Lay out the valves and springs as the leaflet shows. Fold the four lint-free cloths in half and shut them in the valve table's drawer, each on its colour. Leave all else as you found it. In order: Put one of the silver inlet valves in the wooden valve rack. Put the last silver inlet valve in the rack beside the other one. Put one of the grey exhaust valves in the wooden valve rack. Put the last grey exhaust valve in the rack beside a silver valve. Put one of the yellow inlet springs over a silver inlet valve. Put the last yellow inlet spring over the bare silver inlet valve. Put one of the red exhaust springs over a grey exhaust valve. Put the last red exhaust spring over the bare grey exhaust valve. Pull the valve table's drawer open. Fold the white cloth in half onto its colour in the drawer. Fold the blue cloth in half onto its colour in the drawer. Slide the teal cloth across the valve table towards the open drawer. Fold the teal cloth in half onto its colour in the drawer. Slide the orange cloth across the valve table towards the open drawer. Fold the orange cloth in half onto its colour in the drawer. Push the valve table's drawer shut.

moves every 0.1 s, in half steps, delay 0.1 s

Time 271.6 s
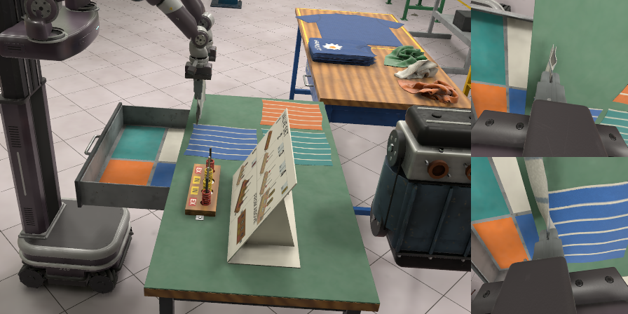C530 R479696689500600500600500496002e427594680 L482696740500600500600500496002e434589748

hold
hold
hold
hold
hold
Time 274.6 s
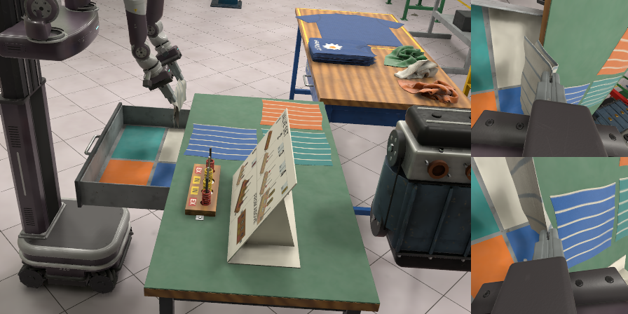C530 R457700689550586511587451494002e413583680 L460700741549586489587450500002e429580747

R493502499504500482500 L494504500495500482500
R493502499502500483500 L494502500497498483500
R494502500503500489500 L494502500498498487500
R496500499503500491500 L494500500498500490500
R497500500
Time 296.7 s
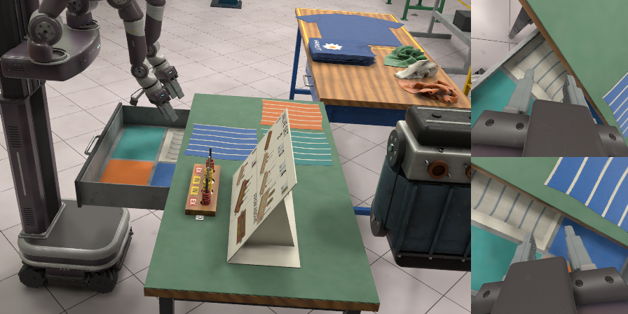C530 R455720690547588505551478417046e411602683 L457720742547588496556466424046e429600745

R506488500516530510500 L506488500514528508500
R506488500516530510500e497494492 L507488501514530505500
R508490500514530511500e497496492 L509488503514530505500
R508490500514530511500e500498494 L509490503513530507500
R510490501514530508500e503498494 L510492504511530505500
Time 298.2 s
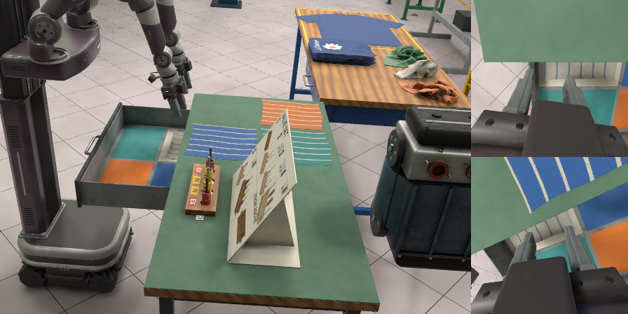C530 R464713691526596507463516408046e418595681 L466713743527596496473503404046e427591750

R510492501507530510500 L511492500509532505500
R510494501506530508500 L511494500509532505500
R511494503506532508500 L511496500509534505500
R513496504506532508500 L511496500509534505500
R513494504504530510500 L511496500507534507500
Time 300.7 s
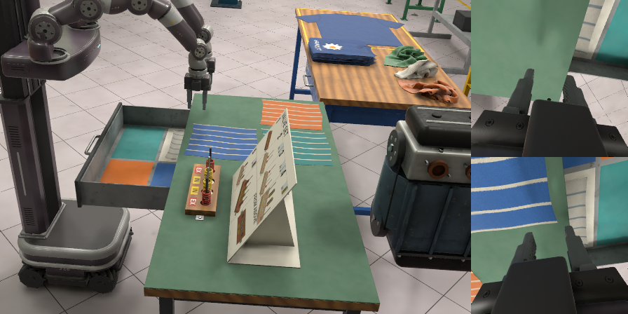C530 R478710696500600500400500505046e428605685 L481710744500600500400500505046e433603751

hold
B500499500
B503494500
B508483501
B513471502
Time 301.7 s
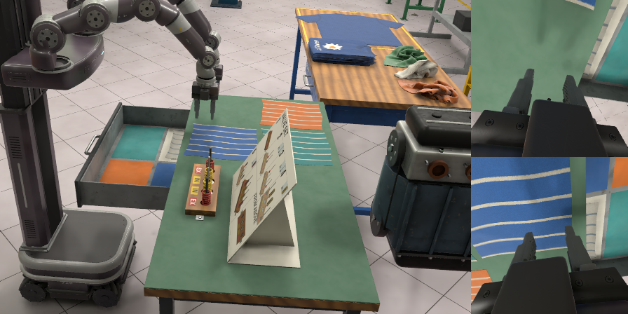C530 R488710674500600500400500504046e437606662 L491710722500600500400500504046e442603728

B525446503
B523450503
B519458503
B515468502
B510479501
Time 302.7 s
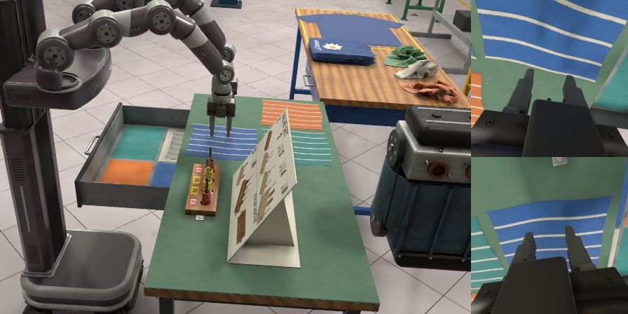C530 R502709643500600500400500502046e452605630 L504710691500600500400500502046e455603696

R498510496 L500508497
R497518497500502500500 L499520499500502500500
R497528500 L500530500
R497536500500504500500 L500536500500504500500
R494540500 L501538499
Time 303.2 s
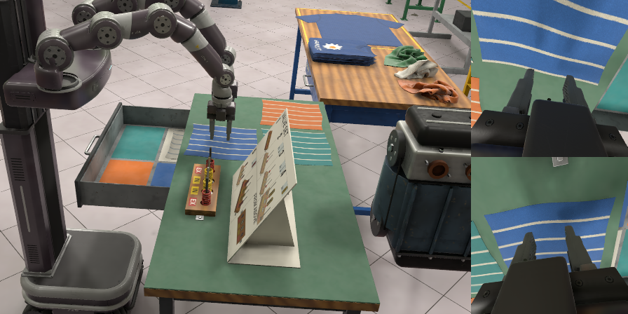C530 R502714642500600500400500503046e453608630 L504714690500600500400500503046e456606696

R493540499501504499500 L501536496501504499500
R493536499501504499500 L499534499500504497500
R494530497 L497530500499504499500
R496522499500502500500 L496522502
R496516499 L497512500
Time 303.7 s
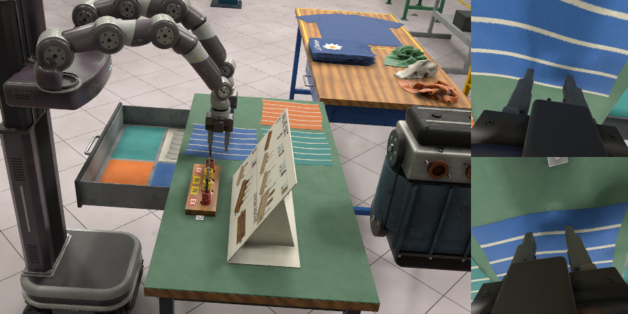C530 R501724642500600500400500507046e454616630 L505724690500600500400500507046e458615696

hold
L497500497
R497498500
L497498500
hold
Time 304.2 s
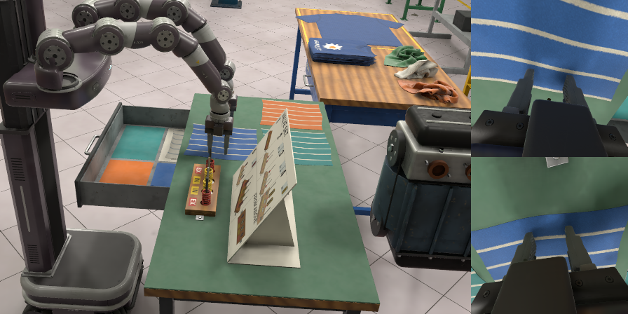C530 R501727642500600500400500507046e454618630 L504727690500600500400500507046e458617696

R499500499 L499500501
R499504499 L499502499
R497504500 L499504499
R497504500 L499504499
R499504499 L497504500
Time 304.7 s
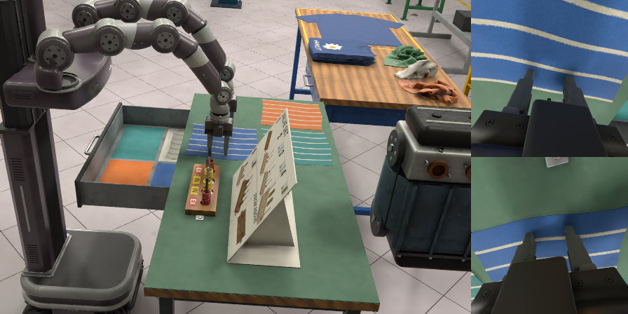C530 R501728642500600500400500507046e454619630 L504727690500600500400500507046e458618696

R499504499 L497504500
R499504499 L497504500
R497504500 L497504500
hold
hold
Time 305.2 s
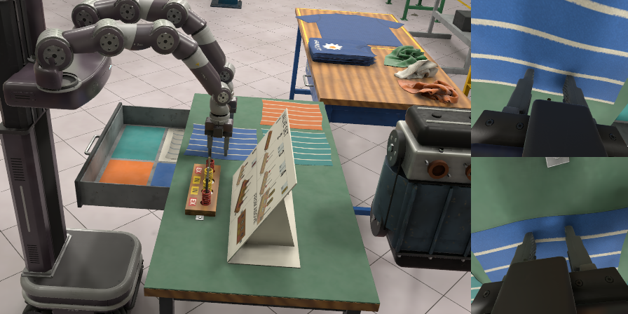C530 R501728642500600500400500507046e455620630 L504729690500600500400500507046e459619696

R497506500500500500492 L497502500500500500492
L497504500
R497504500500500500492 L499504499500500500492
hold
R497504500501500499492 L497504500500500500492
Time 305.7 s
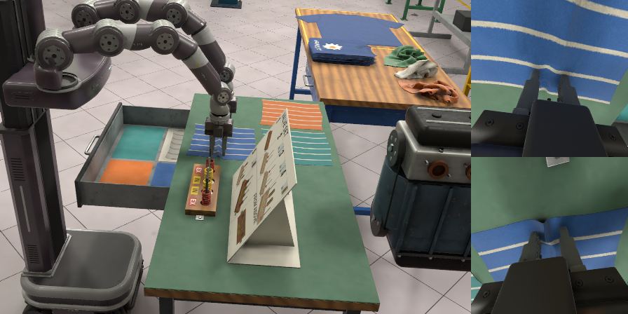C530 R501728642500600500400500507031e455620630 L504729690500600500400500508030e459619696

hold
R497506497500502500492 L497504500500500500492
hold
R496504499500500500494 L497504500500500500493
hold
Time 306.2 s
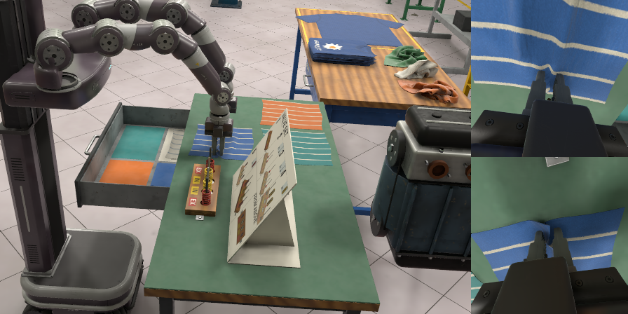C530 R501728642501600500400501508009e455620630 L505729690501600500400501508007e459619695

R497504497500500500497 L496504502500500503497
hold
R497504497500500500497 L496504502500500500497
hold
hold
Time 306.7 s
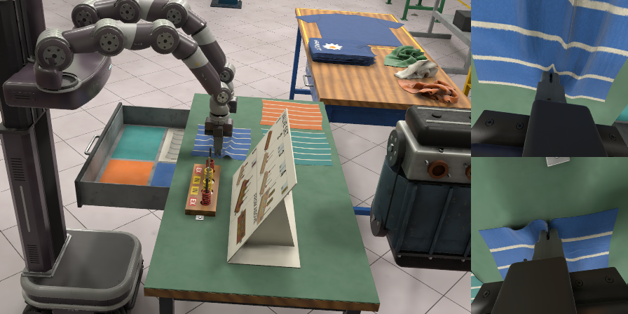C530 R501728642501600500400501507002e454620630 L505729690501600500400501508002e459619696

hold
R497506497
hold
R496504499
hold
hold
L496506502
hold
R497506497 L496504502
hold
hold
R497504497
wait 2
R497498497 L496498502
R497490497 L494488500
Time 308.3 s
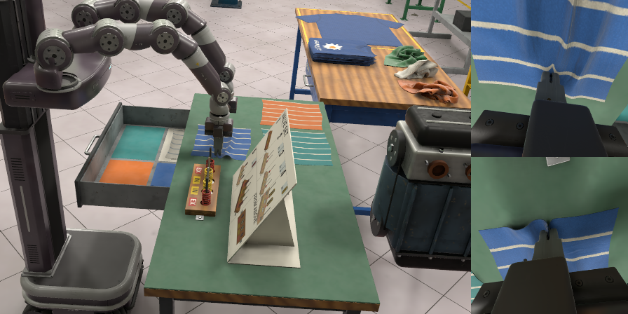C530 R501728642501600500400501507002e454620630 L504728690501600500400501508002e459619696

R497478497 L496478502
R494466497 L496468502
R493460499 L497460503
R496458499 L497456503
R499458499 L500454503
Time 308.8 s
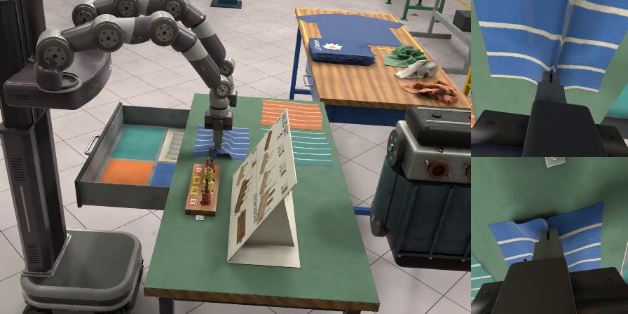C530 R501721642501600501400501508002e454614630 L504721690500600500400500508002e458613696

R500456500 L500452500
R500452500 L499452499
R497450497 L500452497
R497450497 L500450497
R497452497 L497452497
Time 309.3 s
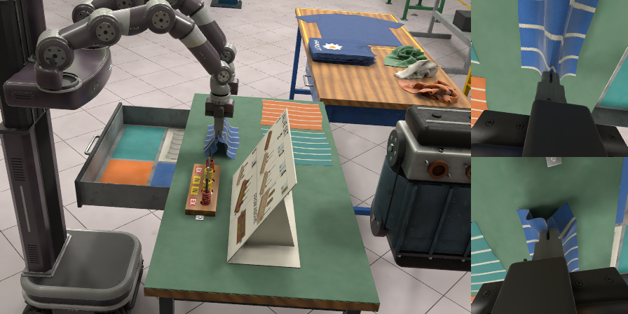C530 R501709642501600501400501508002e451604630 L505709690500600500400500508002e455603696

R499454499 L496456499
R500458500 L497460500
R501462501 L499464499
R501468501 L500468500
R500482500 L500480500
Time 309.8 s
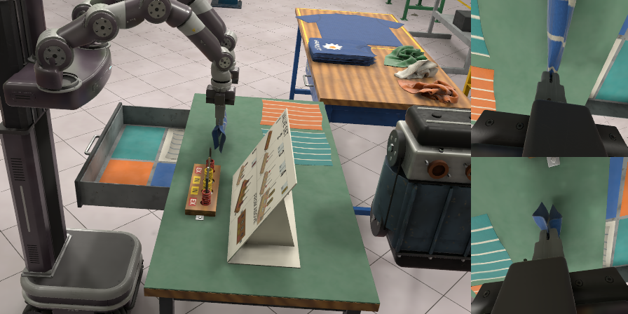C530 R501697642501600500400501508002e448596629 L504698689500600500400500508002e452595696

hold
hold
R497498500
hold
hold
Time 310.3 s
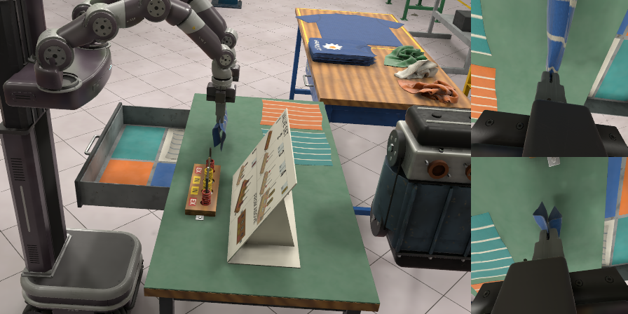C530 R501696642501600500400501508002e448595629 L505696689500600500400500508002e452594696

hold
hold
hold
hold
hold
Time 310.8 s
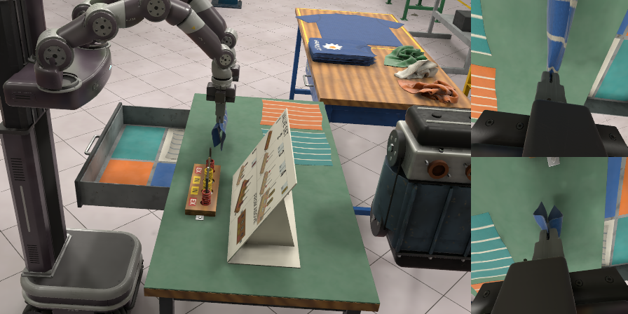C530 R501696642501600500400501508002e448595629 L505696689500600500400500508002e452594696

hold
hold
hold
hold
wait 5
R483498492 L483498495
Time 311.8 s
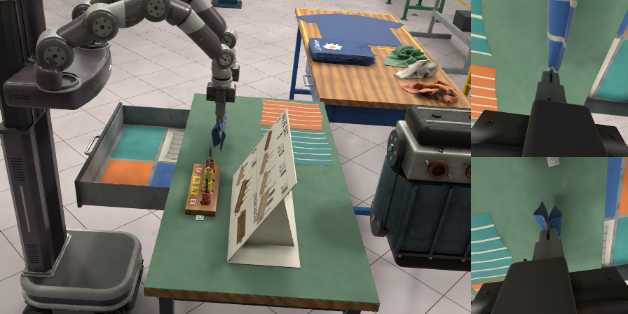C530 R501696642501600500400501508002e448595629 L505696689500600500400500508002e452594696

R466500484 L466498489
R449498478 L449498481
R437498476 L439496474
R436498474499498501500 L436496472
R437498476e476476488 L436498474e490486487
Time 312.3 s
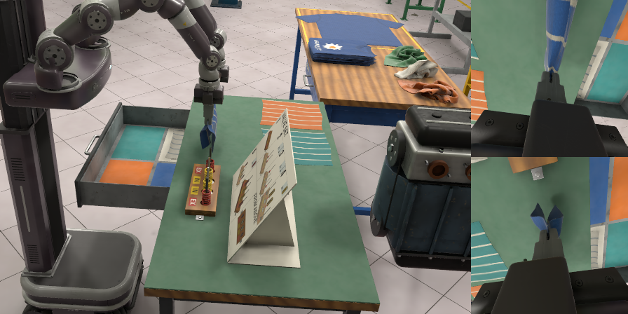C530 R488696637501600500400501507002e443586626 L492696684501600500400501507002e446586693

R436498474 L434500476
R434498473 L432498476500498500500
R436498474 L432498476
R437500476499498501500 L433502475
R439502474 L433506477
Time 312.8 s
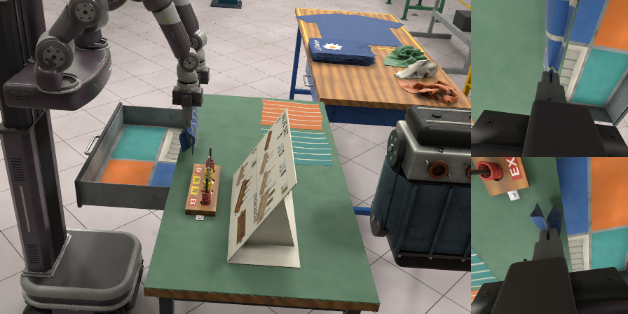C530 R473696631501600500400501506002e437580624 L476697678501600500400501506002e440580689

R437506473 L434506479500498503500
R434510473 L434506479
R434510473500498500500 L436504477
R439514474500498497500 L437512479497500497500
R444520477500500494500 L439524480497500494500
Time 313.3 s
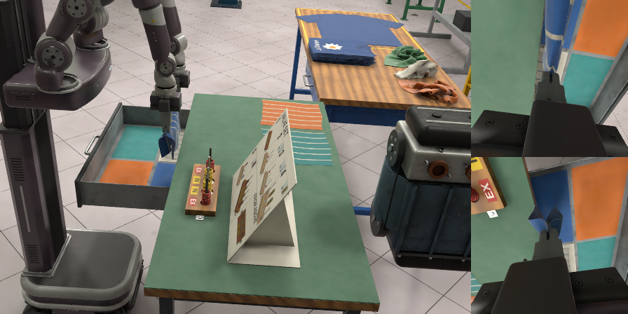C530 R456699624501600501400501505002e432576620 L459698672501600500400501505002e434577683

R449534487501500493500 L445536486497498492500
R455544492500498489500 L452544490494498489500
R460546495501498484500 L456548494493500487500
R462546494501500482500 L458550498494500483500
R466554495501500482500 L465556499493500482500
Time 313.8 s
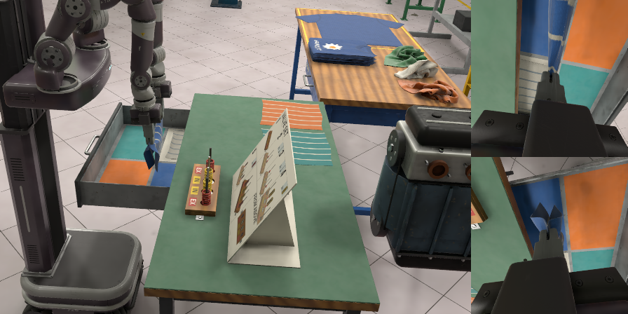C530 R443710621512599502401512504002e434582620 L445710668510599495401510504002e433582676

R470560494501500479500 L474560498491500480500
R480558498501500479500 L484560499491500480500
R489552500502502480500 L489552500493500482500
R492540500501502484500 L490540502494500486500
R493526499500500489500 L492528500496500490500
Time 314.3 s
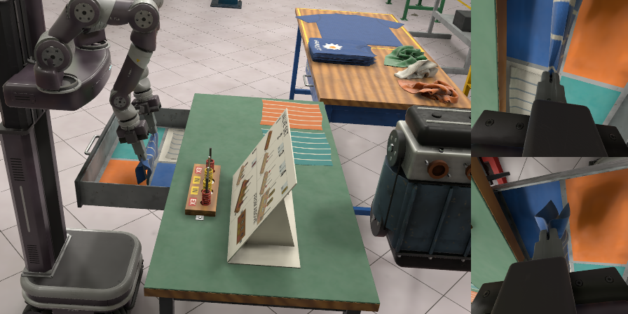C530 R438725620529596503404528505002e441602622 L440725668526596488404527503002e437600667

R493512499 L494514500497500494500
R497504500500500497500
Re474492492
Re474490492
R497498500
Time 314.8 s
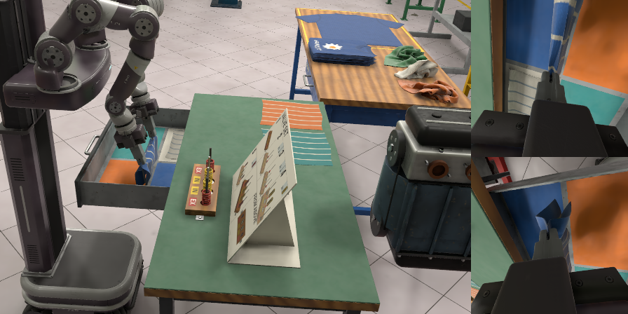C530 R437728620533594503406532505002e440608622 L439728668529595486405530503002e437606666

Re490494496
L499500501
hold
hold
hold
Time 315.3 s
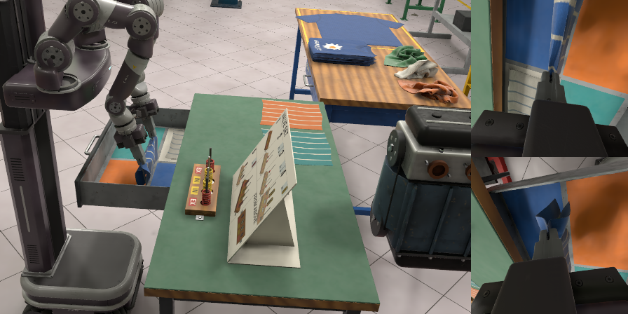C530 R437728620533594503406532505002e439608622 L439728668529595486405530503002e437606666

hold
hold
hold
hold
hold
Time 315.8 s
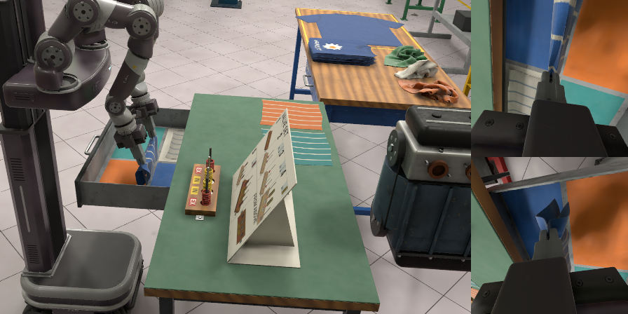C530 R437728620533594503406532505002e439608622 L439728668529595486405530503002e437606666

hold
hold
hold
hold
hold
hold
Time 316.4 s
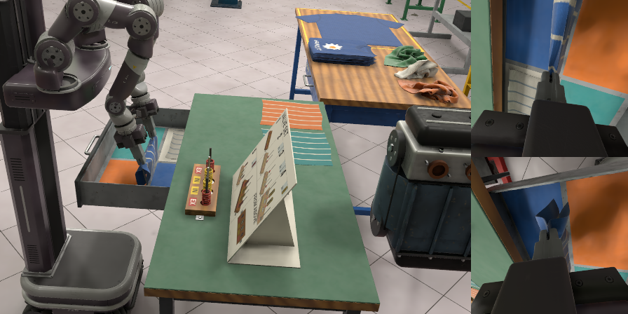C530 R437728620533594503406532505002e439608622 L439728668529595486405530503002e437606666

hold
R500504500500500497500 L499504501498500496500
R503510500501500493500 L501512501497500492500
R506518500501500490500 L504520501497500489500
R509524503500500486500 L507526501495500487500
R510524501500500486500 L509526503495498487500
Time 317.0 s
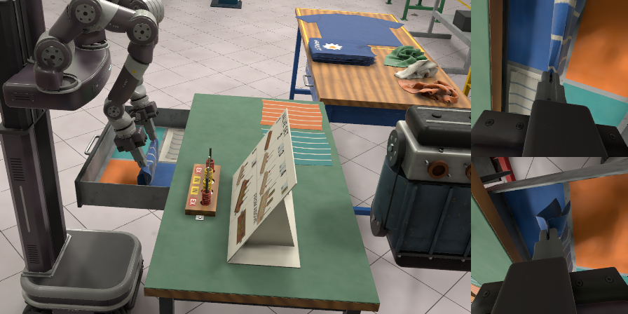C530 R439732620539592504408539505002e440614623 L440732668536592484407536502002e438614665

R511518500500500486500 L511520503497498486500
R514514500498500484500 L514514500500498483500
R516510498498502484500 L516510498500498483500
R517510500498502484500 L517510500501498484500
R516512501498500484500 L518508501501500484500
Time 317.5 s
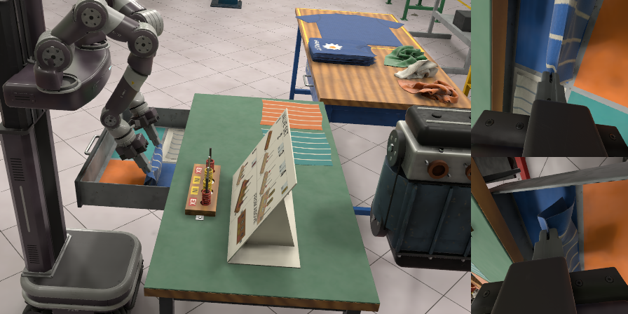C530 R443736620550587503413550505002e440622624 L444737668547587483412548500002e437621663

R518512501497500486500 L516510501501500484500
R518510501498502487500 L516510501501498484500
R518512501497502486500 L517514500503498486500
R520516500497500486500 L520516500503498486500
R520518500497500486500 L523518500503498486500
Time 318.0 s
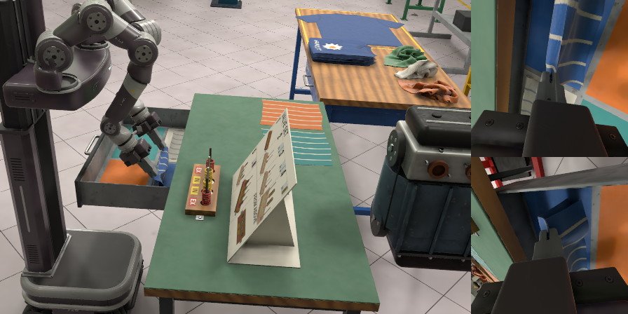C530 R449741620561579501421561504002e439631626 L450741667559579485420560500002e435631660

R521518498497502486500 L524518501503498486500
R523518500495502487500 L524518501503498486500
R525518499495502487500 L524518501503496486500
R525520499495502487500 L525518499503496486500
R527522498495502487500 L527522498504498487500
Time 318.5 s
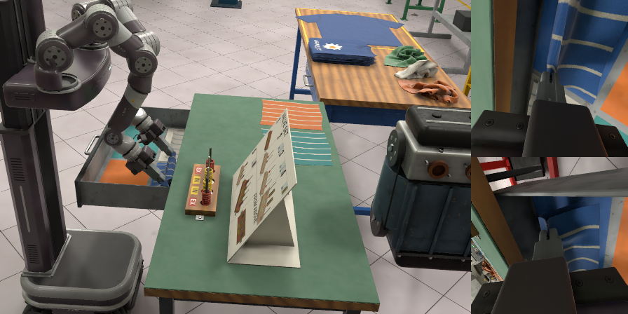C530 R455746620570572498428570503002e438639628 L457746667569572488428569499002e434638660

R528522497497502489500 L528524499504498487500
R530522498496502490500 L530526501503498489500
R528522499497500492500 L530526501501498490500
R525524499497500492500 L527526501503498491500
R523522500497502494500 L524522501501500493500
